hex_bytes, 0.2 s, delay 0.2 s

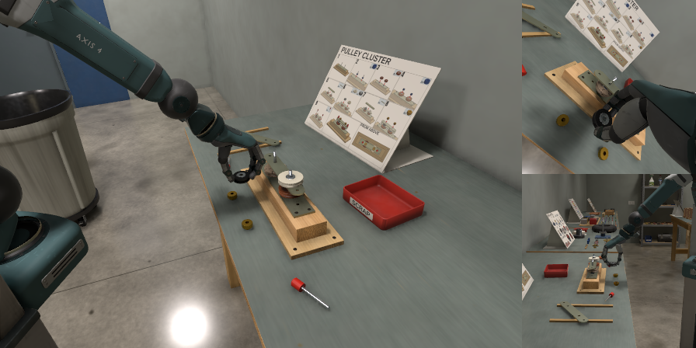R -72 405 683, 0 100 0, 93 0 37, 33, tips 15 21 124, 21 69 126, 4 68 125. Base. Camera 505, -3 51 86, 100 7 0

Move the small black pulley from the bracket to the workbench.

7F67CA9408037F980AD05800800800800800800800800800800800800
